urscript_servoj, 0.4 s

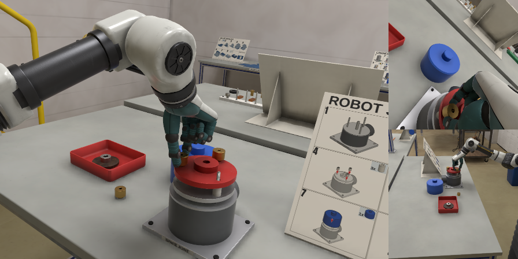R joints 32 61 77 69 -79 -21, 495 -586 150, -1 -1 -100, 98 18 -1, 8, tips 14 31 124, 15 64 125, 7 44 63, -10 42 56, -22 41 51. Torso joints 337. Base. Camera 80 -902 387, 77 54 -33, 60 -80 8
servoj([0.5564, 1.0613, 1.3521, 1.1968, -1.3702, -0.3698])
rq_move(233)
set_thumb([0.014, 0.031, 0.124])
set_index([0.015, 0.064, 0.125])
set_middle([0.007, 0.044, 0.063])
set_ring([-0.010, 0.042, 0.056])
set_little([-0.022, 0.041, 0.051])
set_torso([0.337])
set_base([0.000, 0.000, 0.0000])

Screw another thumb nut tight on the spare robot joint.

servoj([0.3903, 1.0898, 1.5503, 0.9280, -1.2754, 0.2389])
rq_move(255)
set_thumb([0.018, 0.039, 0.122])
set_index([0.017, 0.053, 0.122])
set_middle([0.007, 0.045, 0.063])
set_little([-0.021, 0.041, 0.051])
set_base([0.000, 0.000, -0.0001])
